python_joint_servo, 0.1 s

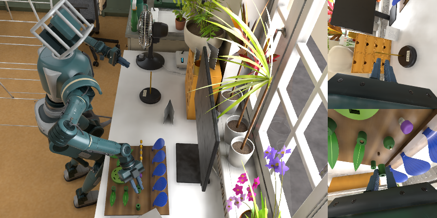R joints 56 126 -99 125 -142 49 -72, 160 -629 822, 14 -56 -82, 97 24 0, 19. L joints 44 75 -66 136 -141 8 -61, 402 109 945, 54 -80 -24, -14 20 -97, 11. Torso joints 329. Base. Camera -127 -1315 2111, 35 61 -71, 89 -44 6
right.servo_j([0.970, 2.199, -1.736, 2.186, -2.485, 0.857, -1.257])
right.gripper.move(0.019)
left.servo_j([0.764, 1.311, -1.159, 2.372, -2.470, 0.142, -1.061])
left.gripper.move(0.011)
torso.move(0.329)
base.move(0.000, 0.000, 0.000)

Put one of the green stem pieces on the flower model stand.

right.servo_j([0.914, 2.283, -1.583, 2.253, -2.348, 0.866, -1.373])
right.gripper.move(0.014)
left.servo_j([0.766, 1.311, -1.160, 2.373, -2.468, 0.143, -1.062])
